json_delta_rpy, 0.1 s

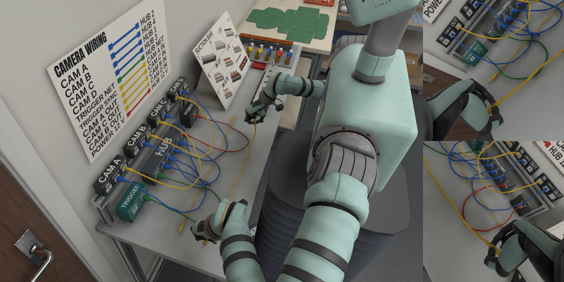R 275 -233 45, -19 -3 -98, 95 23 -19, 0, tips 14 31 89, 16 47 91, 6 37 53. L 277 292 45, -19 1 -98, -98 1 19, 0, tips 15 -31 89, 16 -46 91, 5 -38 53. Base. Camera 140 629 829, 24 -65 -72, -94 -35 0

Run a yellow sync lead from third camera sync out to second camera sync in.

{"right": {"position": {"x": -7.2, "y": -0.2, "z": 0.9}, "rotation": {"roll": -0.7, "pitch": 3.7, "yaw": -1.0}}, "left": {"position": {"x": -7.5, "y": -0.4, "z": 0.6}, "rotation": {"roll": 0.0, "pitch": 4.0, "yaw": -1.0}}}
